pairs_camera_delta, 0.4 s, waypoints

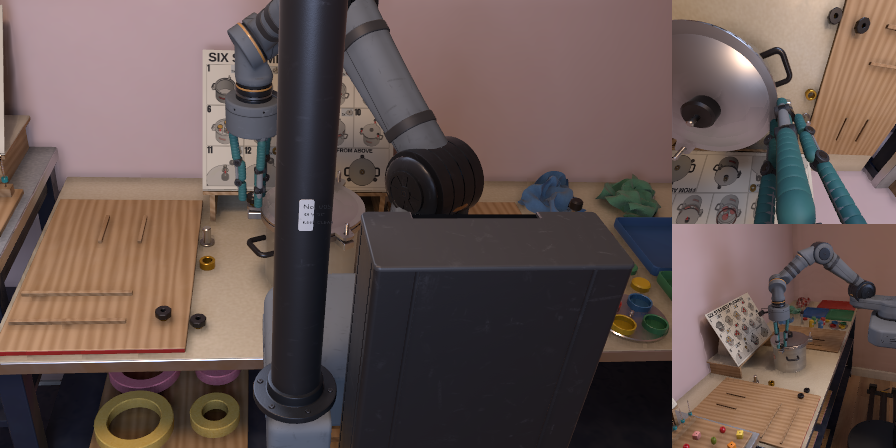R -155 -56 1334, -6 84 54, -56 42 -71, 27. Base. Camera 864, 7 -84 -54

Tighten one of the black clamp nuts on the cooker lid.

position x=+0 y=+0 z=+0 grip=+15 | base forward=+0 left=+0 turn_left=+0.0
